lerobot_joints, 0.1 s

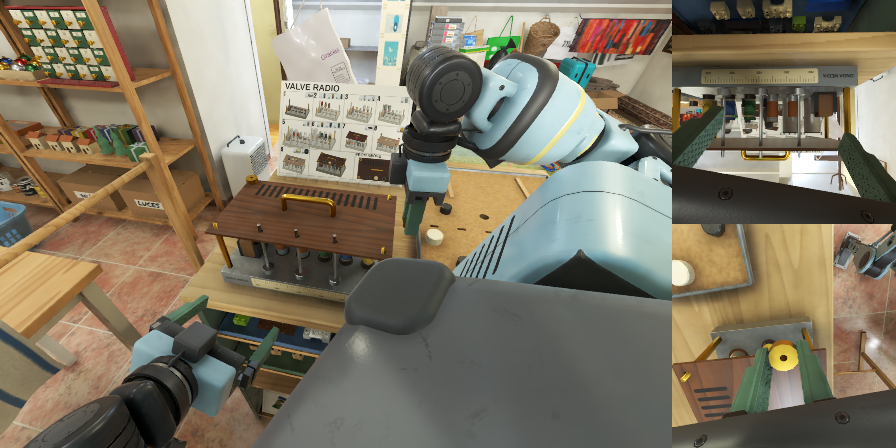R joints -48 77 99 138 106 -109 8, 263 -432 1038, 0 0 -100, -49 87 0, 25. L joints 106 14 -99 116 -157 40 -130, 411 -170 954, 33 -83 -45, 94 26 20, 110. Torso joints 415. Base. Head -55 40. Camera 159 -70 1331, 44 -63 -64, -82 -57 0
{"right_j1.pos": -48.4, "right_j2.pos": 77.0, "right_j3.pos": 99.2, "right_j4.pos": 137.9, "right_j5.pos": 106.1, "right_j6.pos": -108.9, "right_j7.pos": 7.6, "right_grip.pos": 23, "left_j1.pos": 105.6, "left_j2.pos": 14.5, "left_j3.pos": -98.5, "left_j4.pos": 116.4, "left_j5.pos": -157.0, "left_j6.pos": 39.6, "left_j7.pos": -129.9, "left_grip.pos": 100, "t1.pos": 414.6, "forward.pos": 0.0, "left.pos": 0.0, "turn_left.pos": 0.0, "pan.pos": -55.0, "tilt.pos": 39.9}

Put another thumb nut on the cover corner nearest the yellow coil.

{"right_j1.pos": -46.7, "right_j2.pos": 82.1, "right_j3.pos": 99.5, "right_j4.pos": 138.0, "right_j5.pos": 108.5, "right_j6.pos": -108.9, "right_j7.pos": 13.3, "right_grip.pos": 17, "left_j1.pos": 106.8, "left_j2.pos": 14.5, "left_j3.pos": -98.2, "left_j4.pos": 116.9, "left_j5.pos": -156.2, "left_j6.pos": 40.0, "left_j7.pos": -129.9, "left_grip.pos": 100, "t1.pos": 409.6, "forward.pos": 0.1, "left.pos": 0.0, "turn_left.pos": 0.0, "pan.pos": -54.9, "tilt.pos": 39.9}
